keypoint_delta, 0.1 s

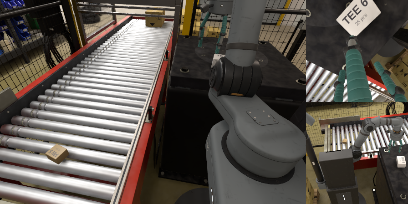R 272 264 739, 0 100 1, 93 0 -36, 90. Base. Camera 622, 1 63 78, 100 -2 0

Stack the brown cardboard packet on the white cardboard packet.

R452498475499500500499501498 B500500500
